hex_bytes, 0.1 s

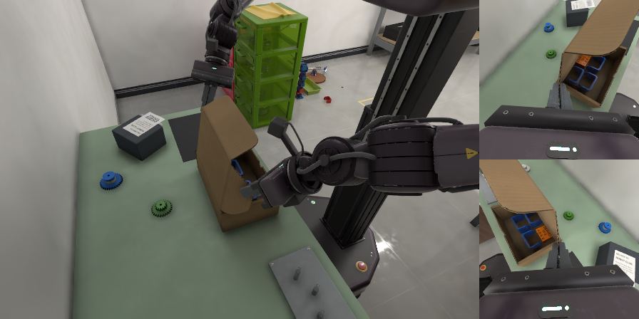R -92 411 635, -22 72 -66, -97 -17 14, 2. L 19 411 343, -61 72 34, 63 17 76, 2. Base. Camera 1396, 0 69 72, 100 0 0

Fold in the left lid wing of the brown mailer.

7FA79B7FE6F98168F0FFF7F9863804904822709FF6800800800
